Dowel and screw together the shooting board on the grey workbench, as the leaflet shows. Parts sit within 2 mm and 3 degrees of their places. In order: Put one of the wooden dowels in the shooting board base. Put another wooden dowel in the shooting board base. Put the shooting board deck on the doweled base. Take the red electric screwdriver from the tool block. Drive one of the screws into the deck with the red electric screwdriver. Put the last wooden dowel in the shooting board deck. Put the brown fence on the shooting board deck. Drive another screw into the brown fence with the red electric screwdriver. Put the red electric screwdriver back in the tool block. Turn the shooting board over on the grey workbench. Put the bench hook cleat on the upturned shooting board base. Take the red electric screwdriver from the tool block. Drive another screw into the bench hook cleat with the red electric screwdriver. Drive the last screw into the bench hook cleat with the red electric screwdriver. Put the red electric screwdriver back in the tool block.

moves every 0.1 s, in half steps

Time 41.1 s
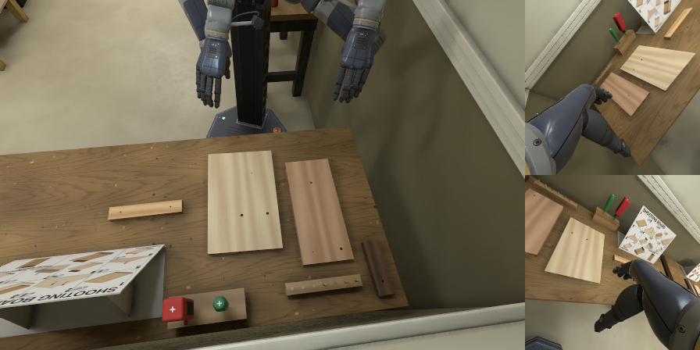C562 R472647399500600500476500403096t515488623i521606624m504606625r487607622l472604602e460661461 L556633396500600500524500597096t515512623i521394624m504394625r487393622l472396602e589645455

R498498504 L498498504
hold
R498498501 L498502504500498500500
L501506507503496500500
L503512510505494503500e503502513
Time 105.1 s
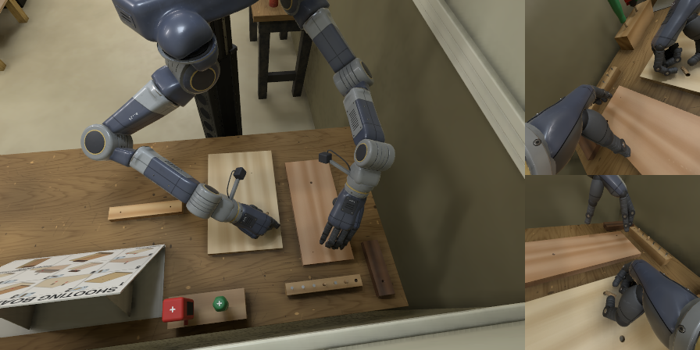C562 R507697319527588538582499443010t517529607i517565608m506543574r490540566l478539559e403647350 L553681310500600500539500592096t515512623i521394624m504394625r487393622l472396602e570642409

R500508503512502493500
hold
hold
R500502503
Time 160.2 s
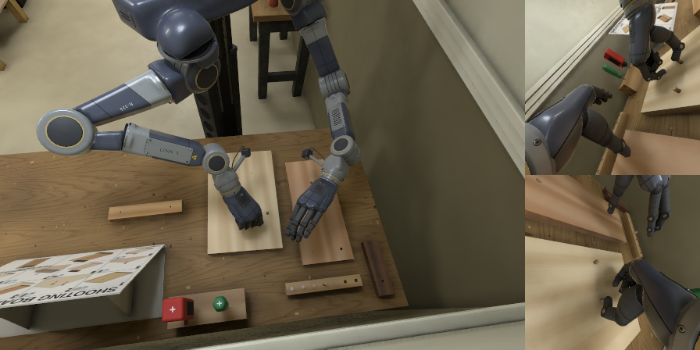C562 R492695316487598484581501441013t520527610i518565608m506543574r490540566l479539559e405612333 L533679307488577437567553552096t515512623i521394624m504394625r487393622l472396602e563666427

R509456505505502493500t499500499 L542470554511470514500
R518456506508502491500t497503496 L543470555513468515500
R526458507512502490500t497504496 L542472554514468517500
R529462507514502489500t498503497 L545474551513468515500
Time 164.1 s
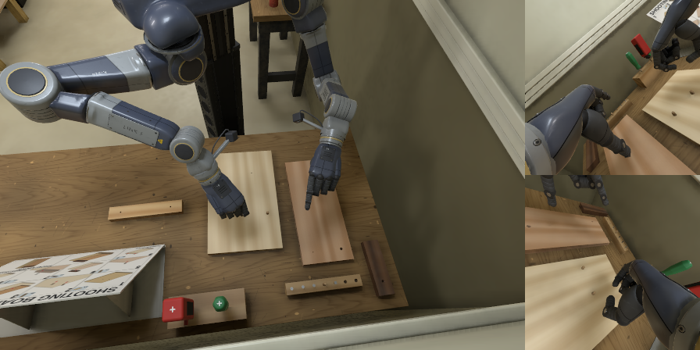C562 R481678320503600502568499426010t518529607i518565608m506543574r490540566l479539559e390601347 L534666325488587452529550582072t515512623i515395624m506456575r490460566l479461560e561676437

B490506432
B489507427
B488507424
B488507423
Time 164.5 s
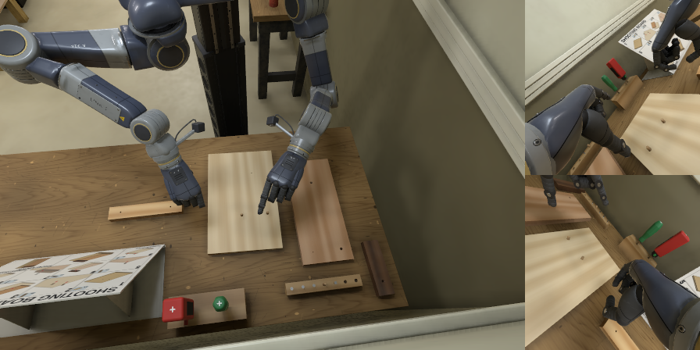C562 R457678326503600501552499415010t518529607i518565608m506543574r490540566l479539559e371601374 L509666321479587455545550575072t515512623i515395624m506456575r490460566l479461560e557676424

B489507424
B489506427
B489506432
B490505438
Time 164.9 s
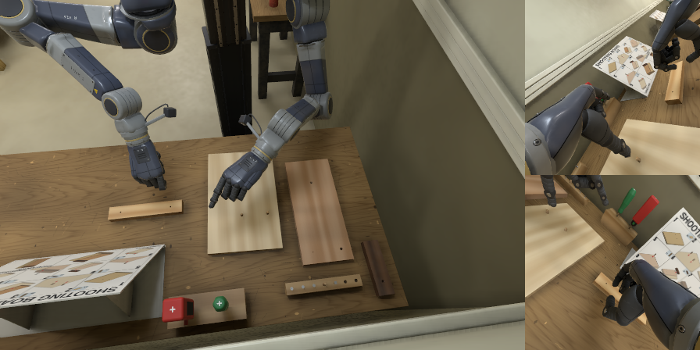C562 R428678341503600500529499404010t518529607i518565608m506543574r490540566l479539559e358601405 L478666323468587462562550561072t515512623i515395624m506456575r490460566l479461560e551676412

B492505446
B493504455
B494503465
B496502477
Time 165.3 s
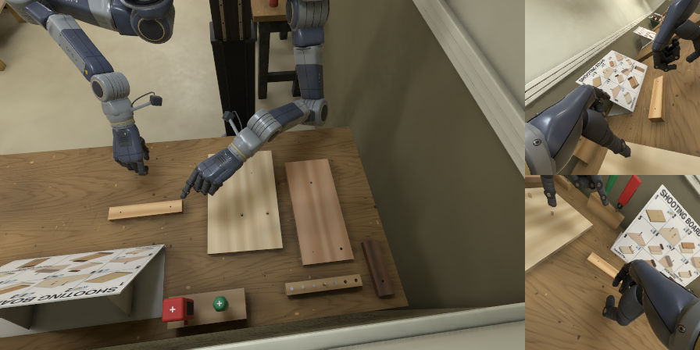C562 R416678352503600500517499401010t518529607i518565608m506543574r490540566l479539559e354601426 L462666327464587466569550553072t515512623i515395624m506456575r490460566l479461560e545676406

B499501488
hold
hold
hold
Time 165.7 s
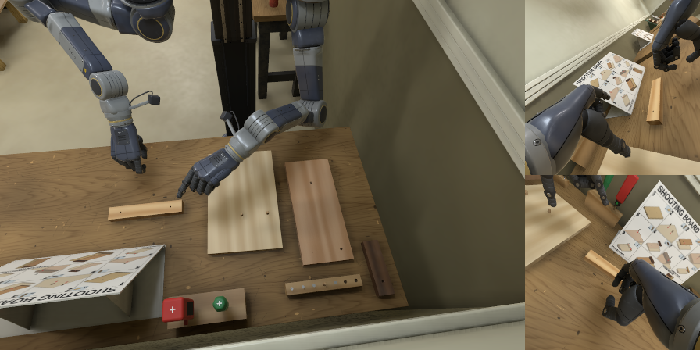C562 R415678352503600500515500401010t518529607i518565608m506543574r490540566l479539559e354601429 L461667327463587467570550552072t515512623i515395624m506456575r490460566l479461560e544676404

hold
hold
hold
hold
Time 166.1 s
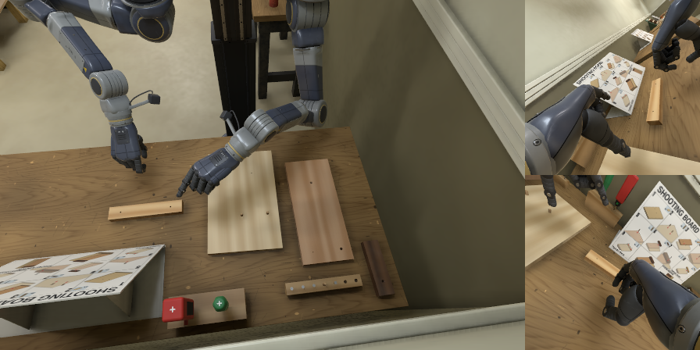C562 R414678353503600500515499401010t518529607i518565608m506543574r490540566l479539559e354601429 L461666328463587467569550552072t515512623i515395624m506456575r490460566l479461560e544676404

hold
hold
hold
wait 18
R517500499t499496500i499504500 L520502499503496500500
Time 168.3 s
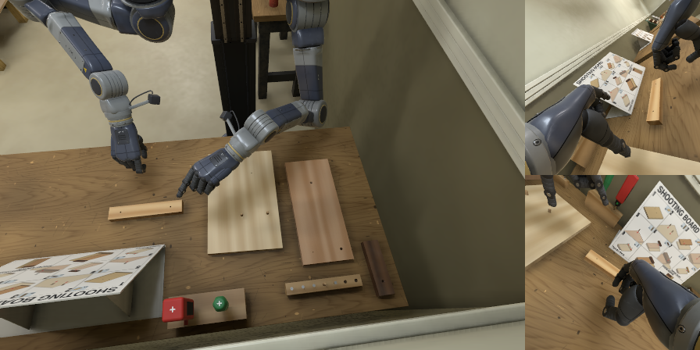C562 R415678352503600500516499401010t518529607i518565608m506543574r490540566l479539559e354601429 L461666327463587467569550552072t515512623i515395624m506456575r490460566l479461560e544676404

R537500495500500497500t499489500i499512499 L543504493506490501500
R558502488501500494500t497484507i497520509 L567508484510484502500
R576504482501500492500t498481514i498521517 L583512478513480503500
R591504479501502492500t498475517i499526516e516554401 L595512476515476503500
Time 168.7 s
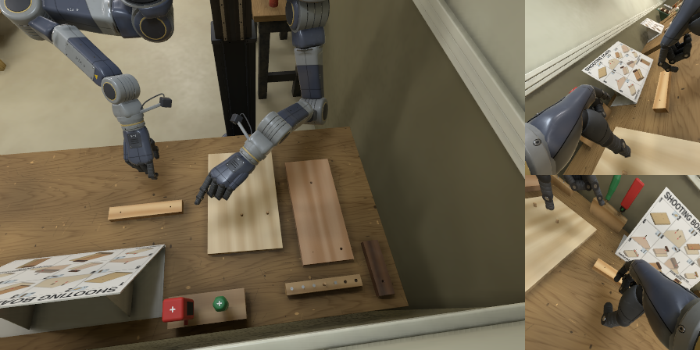C562 R426678350508600500515499401035t515514613i515584618m506543574r490540566l479539559e354609418 L474668324465588469562547563072t515512623i515395624m506456575r490460566l479461560e547678409

R599504478501502492500t501475510i501519507e528546389 L600512477517476502500
R600502477501500492500i501513500 L604514479517474502500
R599504478501500492500t500491499 L604516479517474502500
R597506479500502490500t499496499i500503499 L604516484517474502500
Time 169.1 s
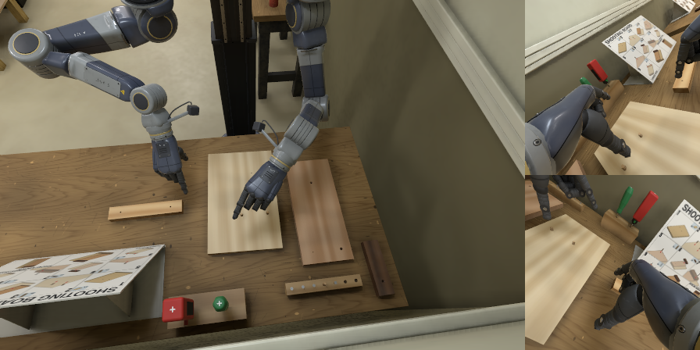C562 R445679345513599502515500401068t516491624i515604624m506543574r490540566l479539559e362620394 L494672320469591473549540577072t515512623i515395624m506456575r490460566l479461560e550679412

R599506478500502490500e562540412 L606514490516474500500
R601506478502502490500e572532414 L606516496516474500500
R604504479502500490500e577532423 L604516500517474502500
R604504479500500490500e580530434 L603514505517474502500
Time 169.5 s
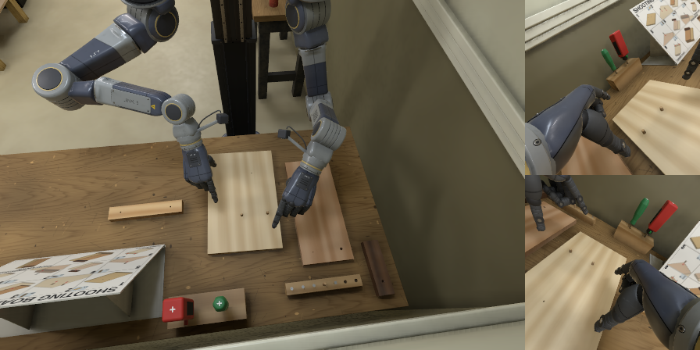C562 R468681340520598503513500401072t515488623i515606624m506543574r490540566l479539559e378628376 L517675318472594479532530590072t515512623i515395624m506456575r490460566l479461560e553679415

R603504477500502490500e584526441 L602512514517474502500
R603504477500502490500e586524450 L602514522517474502500
R603504480500500490500e586520457 L600516529517476502500
R600506480500500490500e584518464 L598514533515476503500
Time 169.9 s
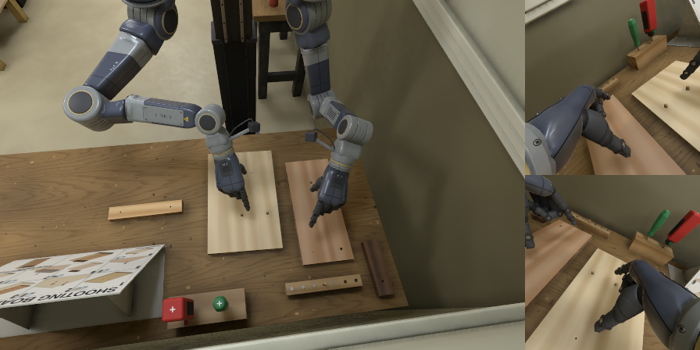C562 R494682334528596504513500401072t515488623i515606624m506543574r490540566l479539559e397633364 L543679323474596487511516598072t515512623i515395624m506456575r490460566l479461560e556679418

R597508479501502489500e584516472 L597514536515474503500
R597508479501502489500e583514478 L596516537516474500500
R596508481500502490500e583512484 L593518537516476500500
R578520485500500490500e569516492 L572530531514482501500
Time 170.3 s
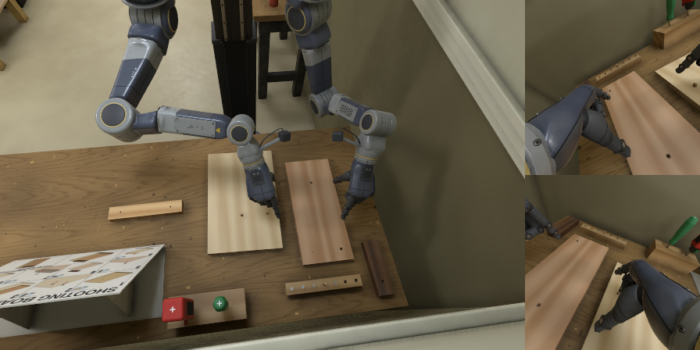C562 R517685330535593505512501401072t515488623i515606624m506543574r490540566l479539559e416636359 L564684331474596493491505599072t515512623i515395624m506456575r490460566l479461560e558679422

R554534487499500493500 L552540522510486500500
R526538491 L526542512
R506534498 L508534506502498499500
R497520500 L500518503
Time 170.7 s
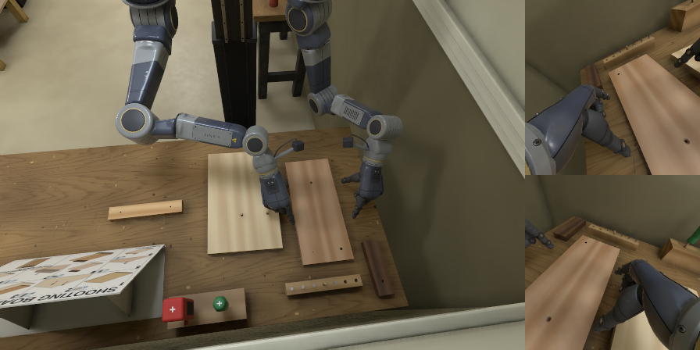C562 R525692328538592505512500401072t515488623i515606624m506543574r490540566l479539559e423640360 L572692334474596496485500599072t515512623i515395624m506456575r490460566l479461560e557681424

L497506503
hold
hold
hold
hold
